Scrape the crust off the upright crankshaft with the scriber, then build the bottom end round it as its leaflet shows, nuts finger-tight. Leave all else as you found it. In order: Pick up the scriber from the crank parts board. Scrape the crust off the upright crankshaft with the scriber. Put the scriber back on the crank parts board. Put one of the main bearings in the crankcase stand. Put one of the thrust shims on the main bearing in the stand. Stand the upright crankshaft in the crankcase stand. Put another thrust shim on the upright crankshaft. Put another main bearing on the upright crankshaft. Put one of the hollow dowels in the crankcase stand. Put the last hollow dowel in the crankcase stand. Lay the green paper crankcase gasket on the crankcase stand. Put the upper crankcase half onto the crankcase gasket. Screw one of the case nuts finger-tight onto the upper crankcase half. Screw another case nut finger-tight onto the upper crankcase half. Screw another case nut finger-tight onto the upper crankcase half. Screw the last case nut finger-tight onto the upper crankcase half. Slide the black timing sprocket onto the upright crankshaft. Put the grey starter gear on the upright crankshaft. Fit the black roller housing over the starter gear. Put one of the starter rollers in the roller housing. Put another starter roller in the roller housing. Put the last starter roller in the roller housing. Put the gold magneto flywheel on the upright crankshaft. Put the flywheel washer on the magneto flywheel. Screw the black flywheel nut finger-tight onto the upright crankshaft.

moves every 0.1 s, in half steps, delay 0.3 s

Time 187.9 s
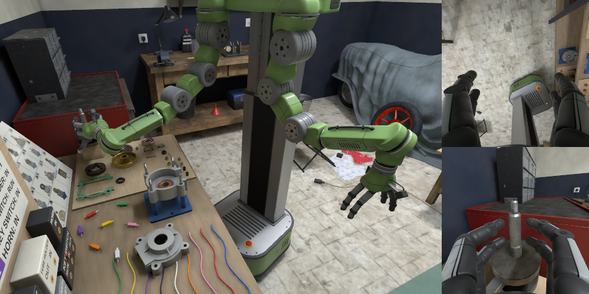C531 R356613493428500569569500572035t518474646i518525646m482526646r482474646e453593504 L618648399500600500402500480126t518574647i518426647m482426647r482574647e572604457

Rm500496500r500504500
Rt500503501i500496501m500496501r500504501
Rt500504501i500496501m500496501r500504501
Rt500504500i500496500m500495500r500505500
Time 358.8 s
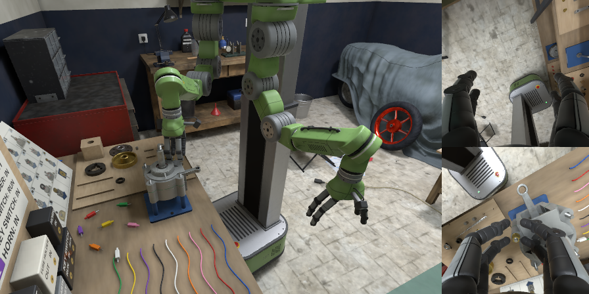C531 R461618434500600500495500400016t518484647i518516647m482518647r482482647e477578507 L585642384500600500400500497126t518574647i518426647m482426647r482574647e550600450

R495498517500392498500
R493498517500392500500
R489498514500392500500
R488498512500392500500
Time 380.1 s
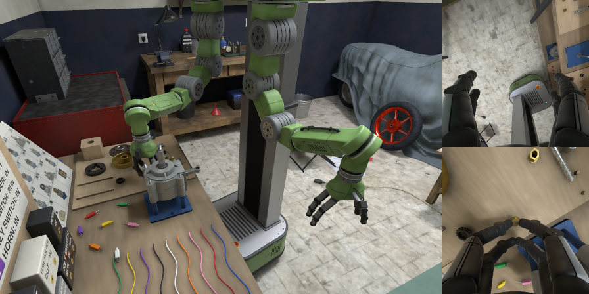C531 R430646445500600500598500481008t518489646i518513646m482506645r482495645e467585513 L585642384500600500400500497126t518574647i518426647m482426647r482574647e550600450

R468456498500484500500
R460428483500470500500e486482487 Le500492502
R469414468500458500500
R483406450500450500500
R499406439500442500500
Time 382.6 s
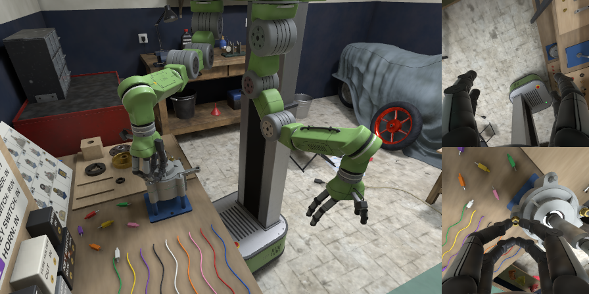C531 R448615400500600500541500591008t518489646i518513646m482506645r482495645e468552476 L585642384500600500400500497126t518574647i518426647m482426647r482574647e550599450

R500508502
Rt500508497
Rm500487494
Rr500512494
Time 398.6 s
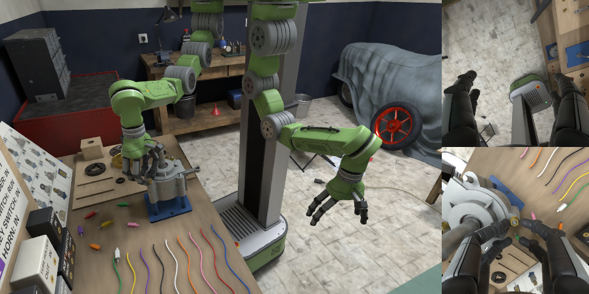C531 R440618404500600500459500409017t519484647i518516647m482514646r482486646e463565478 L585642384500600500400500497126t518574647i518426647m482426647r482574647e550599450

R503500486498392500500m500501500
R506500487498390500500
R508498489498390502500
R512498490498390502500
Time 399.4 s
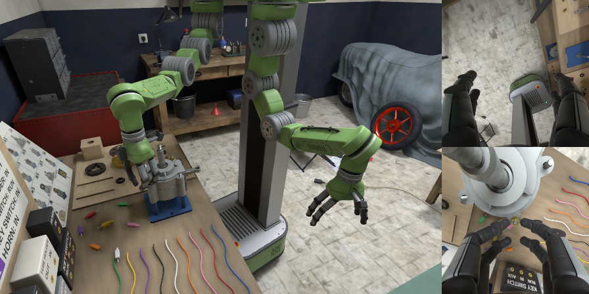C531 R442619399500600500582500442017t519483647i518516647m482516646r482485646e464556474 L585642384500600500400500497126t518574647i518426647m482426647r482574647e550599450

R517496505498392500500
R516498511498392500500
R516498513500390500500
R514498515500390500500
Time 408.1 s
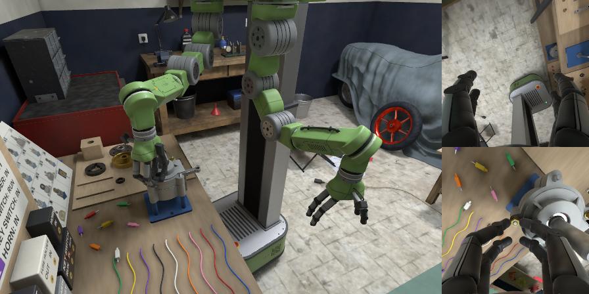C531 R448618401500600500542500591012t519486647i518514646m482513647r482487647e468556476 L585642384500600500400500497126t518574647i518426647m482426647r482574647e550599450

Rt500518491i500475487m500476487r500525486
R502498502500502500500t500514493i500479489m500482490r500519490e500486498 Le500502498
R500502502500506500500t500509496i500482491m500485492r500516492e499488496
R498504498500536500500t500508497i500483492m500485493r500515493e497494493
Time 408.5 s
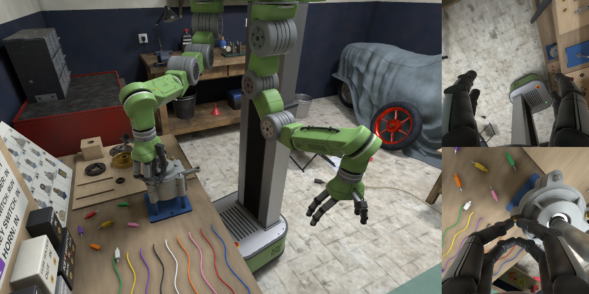C531 R448618401500600500542500591000t519493644i518509645m482506644r482495644e468557476 L585642384500600500400500497126t518574647i518426647m482426647r482574647e550599450

R493504493500574500500i500485493m500487494r500513494
R489504492500600500500t500506497i500486493m500488494r500512494
R487504494498608500500t500505498i500488495m500490495r500510495
R485504495498610500500t500504498i500490495m500492496r500508496
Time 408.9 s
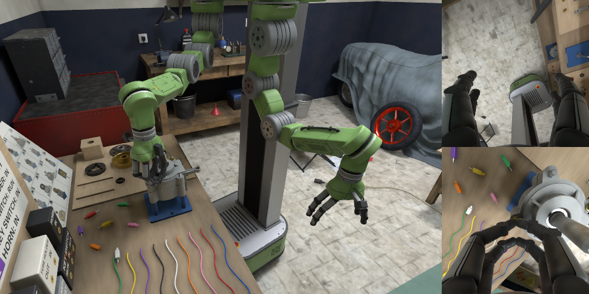C531 R448618400499600500557500582000t519495644i518509645m482506645r482495644e468555475 L585642384500600500400500497126t518574647i518426647m482426647r482574647e550599450

R484504497498610500500t500503499i500491496m500493497r500508497
R484504501500610500500r500507497
R483504505500608500500t500502499i500492497m500493497
R482504507498608500500m500494497r500506497
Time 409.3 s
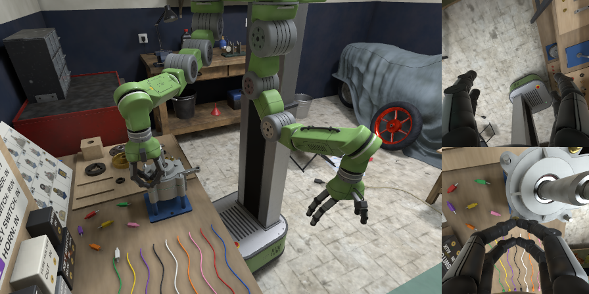C531 R445618398500600500598500520000t519495644i518509645m482507645r482495645e466554473 L585642384500600500400500497126t518574647i518426647m482426647r482574647e550600450

R484504511498608500500i500493497
R485504514500610500500i500493497
R487504516500610500500t499504499i500492497m500492497r500508497
R490504519500610502500i500491496r500508496
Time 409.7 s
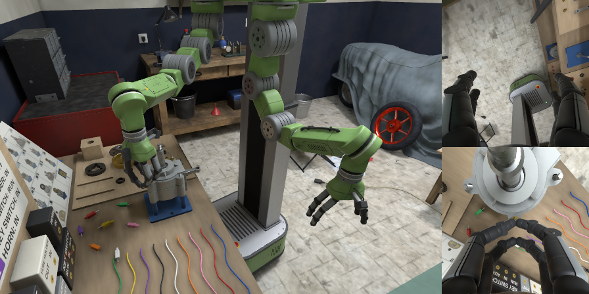C531 R442618399500600500584500446000t519494644i518508645m482507645r482495645e464555473 L585642384500600500400500497126t518574647i518426647m482426647r482574647e550600450

R494504519500610502500
R498504520500610502500i500492497r500507497
R500506520500608500500t500503499i500493498m500494498r500506498
R501506516500578500500t500502499i500494498r500505498
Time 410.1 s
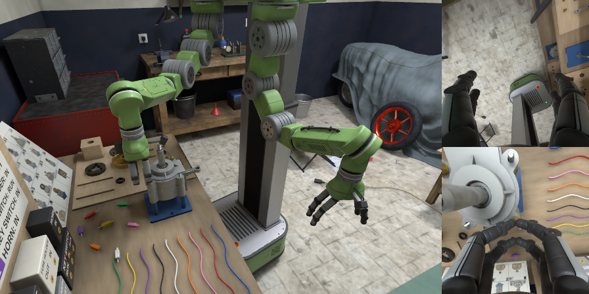C531 R440618402500600500521500402000t519494645i518508645m482507645r482495645e463559475 L585642384500600500400500497126t518574647i518426647m482426647r482574647e550600450

R500506510500536500500i500495498m500496498r500504498
Rt500501500i500497499m500497499r500503499
R499504504502502502500
hold
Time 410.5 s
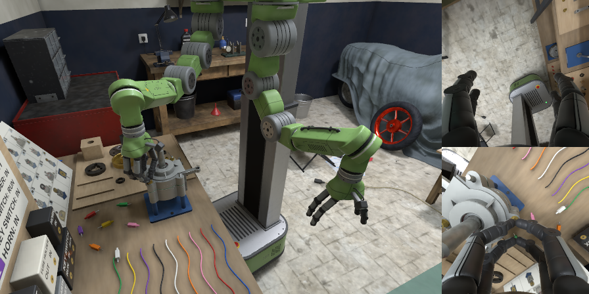C531 R440618404501600499460500408000t519493645i518508645m482507645r482495645e463565478 L585642384500600500400500497126t518574647i518426647m482426647r482574647e550600450

Rt500501500r500503499
Rt499500500i500498500m500498499r500502499
Rt500499500i500499500m500499499r500500499
Rt500495501i500504501m500503500r500495500
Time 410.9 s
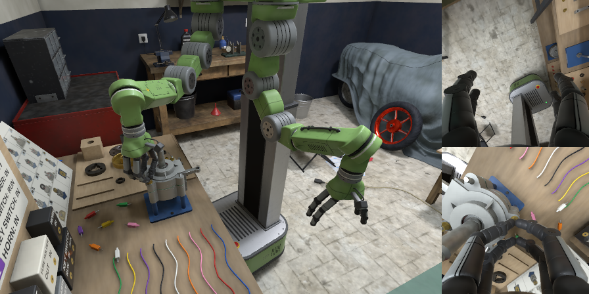C531 R440618404500600500458500409000t519493645i518507645m482508645r482494645e463565478 L585642384500600500400500497126t518574647i518426647m482426647r482574647e550600450

R499506506t500492501i500508501m500507501r500491501
Rt500491502i500509502m500508502r500491502
Rt500490503i500507501m500506501r500494501
R501504504500498500500t499492502i500503500
R498498498500468500500i500501500m500501500
R498500491500426500500t500500501
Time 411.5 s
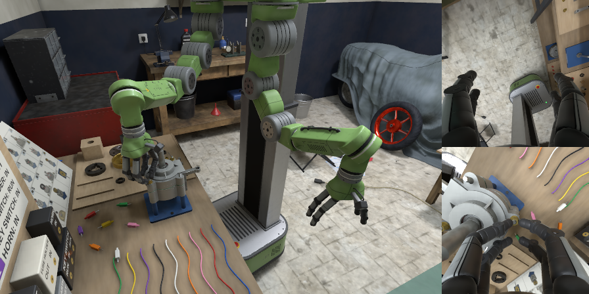C531 R440618404500600500458500409013t519486646i518515646m482514647r482486647e463566478 L585642384500600500400500497126t518574647i518426647m482426647r482574647e550600450

R498500487500400500500t500502500
R501498486498392502500
R504500487498392502500
R508498487498392500500
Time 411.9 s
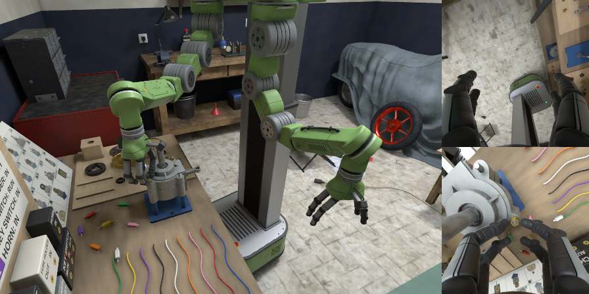C531 R440619403501600500491500400019t518482647i518517646m482516647r482484647e463563477 L585642384500600500400500497126t518574647i518426647m482426647r482574647e550600450

R512498490500392500500
R514496492498390500500
R517498495498390500500
R516496499498392500500
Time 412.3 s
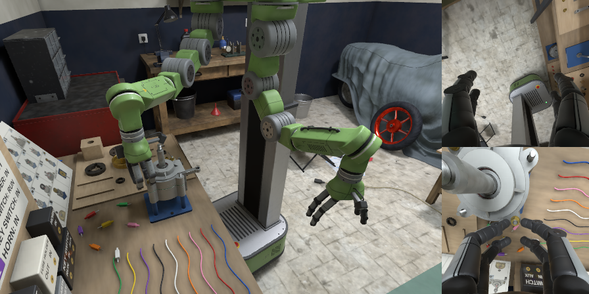C531 R441619400500600500564500423017t518484646i518517646m482516647r482484647e463558474 L585642384500600500400500497126t518574647i518426647m482426647r482574647e550600450

R516496501500392500500
R517498505500392500500
R517498507500392500500
R516500513498390500500
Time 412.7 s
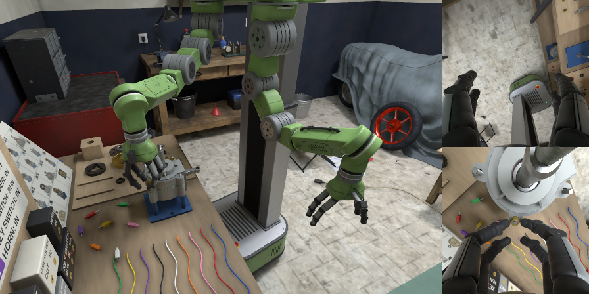C531 R444619398500600500600500491017t518484646i518517646m482516647r482484647e465555473 L585642384500600500400500497126t518574647i518426647m482426647r482574647e550600450

R516498515498390500500
R513500519500392500500e508498512 Le500502498
R505500515500422502500
R500502510500464500500
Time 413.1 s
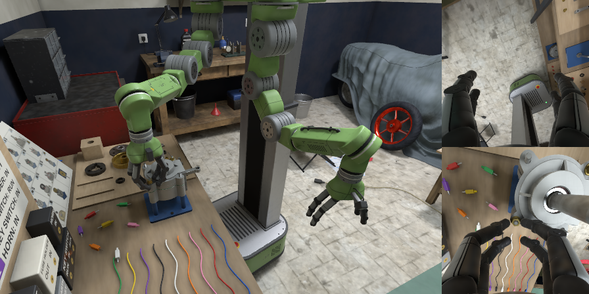C531 R447619399500600500577500564017t518484646i518516646m482516647r482484647e466555474 L585642384500600500400500497126t518574647i518426647m482426647r482574647e550600450

R499502506500492500500
hold
hold
hold
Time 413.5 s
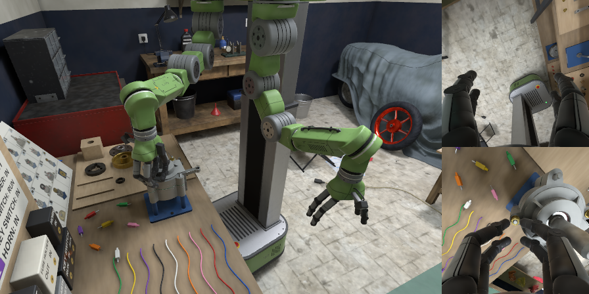C531 R449618401500600500541500591016t518484646i518516646m482516647r482484647e468555476 L585642384500600500400500497126t518574647i518426647m482426647r482574647e550600450

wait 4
Rt500502500i500499501m500497500r500502500
Rt500504500i500496501m500495500r500505500
Rt500504500m500495500
Rt500504500i500495500m500496500r500504500
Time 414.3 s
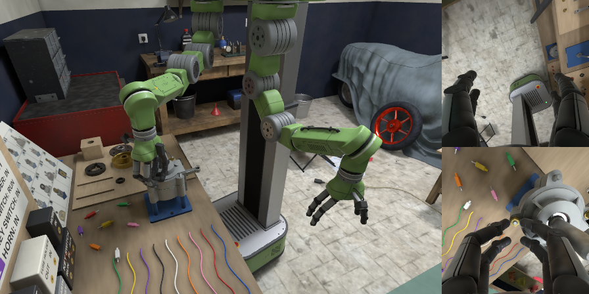C531 R448618401500600500541500591016t518484646i518516646m482516647r482484647e468555476 L585642384500600500400500497126t518574647i518426647m482426647r482574647e550600450

Rt500506498i500490496m500491496r500509496
Rt500501500i500497500m500498500r500502500
Rt500505498i500492497m500493497r500507497
Rt500510496i500484493m500486494r500514494
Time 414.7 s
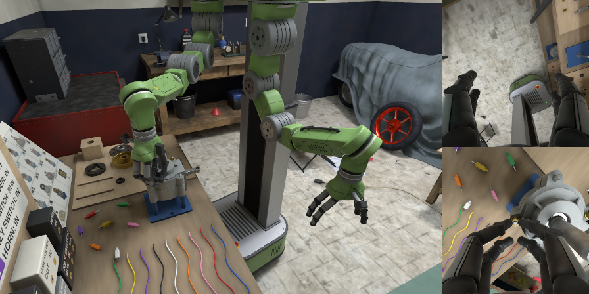C531 R448618401500600500541500591007t518489646i518512647m482510647r482489646e468555476 L585642384500600500400500497126t518574647i518426647m482426647r482574647e550600450

Rt500513494i500480490m500482491r500517491
R500498502500504500500t500510495i500483492m500486493r500513493
R498502502500510500500t500504498i500488495m500491496r500509496
R494502497500544500500i500489495
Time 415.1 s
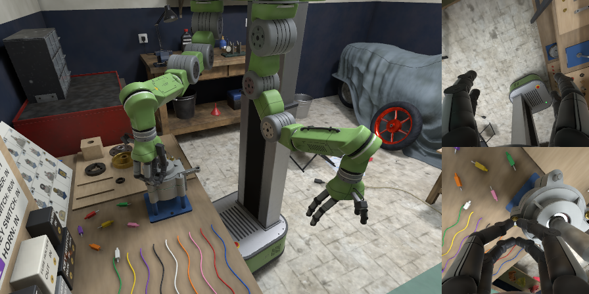C531 R448619401500600500542500591002t518491646i518509646m482506645r482494645e468556476 L585642384500600500400500497126t518574647i518426647m482426647r482574647e550600450

R491502492500582500500t500503499i500491496m500493497r500507497
R488502490500602500500r500506497e496498491 Le500492500
R485502493498608500500t500502500i500493497m500494498r500506498e492498488
R483502495498610500500t500501500m500495498r500505498
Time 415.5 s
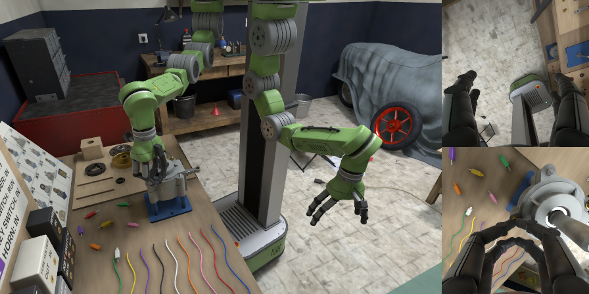C531 R448618400500600500560500580000t518494644i518508646m482505645r482494645e467555475 L585642384500600500400500497126t518574647i518426647m482426647r482574647e550600450

R482504499500610500500i500494498m500496498r500504498
R481504503500610500500t500499500i500496499m500497499r500503499
R480504507500610500500i500497499m500498499r500502499
R482504509498608502500t500498501m500499500r500501500
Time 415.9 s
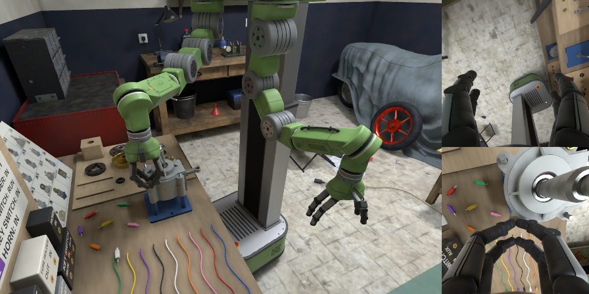C531 R445618398500600500599500516000t518494645i518508646m482506645r482494645e466554473 L585642384500600500400500497126t518574647i518426647m482426647r482574647e550599450

R484504511500608502500t500499500m500498499r500502499
R485504516500610500500t500501500i500496498m500496498r500504498
R489504518500610500500t500501500
R492504521500610502500t500502500i500494498m500494498r500506498
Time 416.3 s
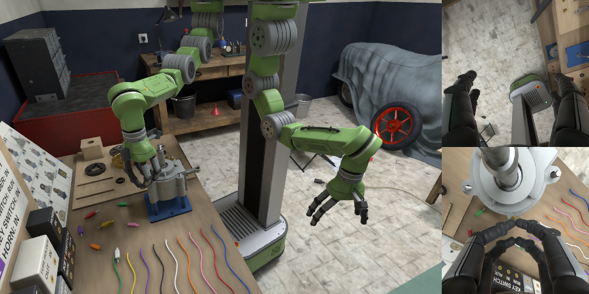C531 R442618399500600500582500442000t518493645i518508645m482507646r482493645e464554473 L585642384500600500400500497126t518574647i518426647m482426647r482574647e550599450

R496504522500610502500i500493498
R498504522500608500500t500502499
R502504521500604500500t500501499i500495498m500496498r500504498
R503504515500570500500t501500500i500496499m500498499r500502499
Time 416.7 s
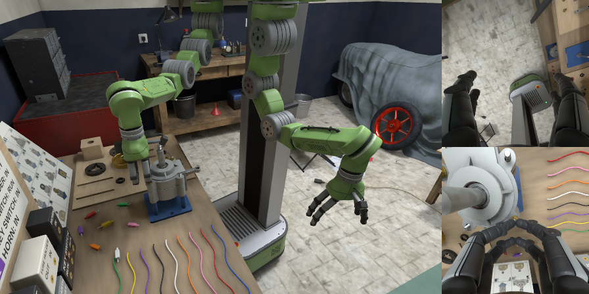C531 R440618402500600500517500401000t518493645i518508645m482506645r482493645e463560475 L585642384500600500400500497126t518574647i518426647m482426647r482574647e550599450

R502504509500530500500i500498499
Rt500501500i500496499m500497499r500503499
hold
R501504504502500500500
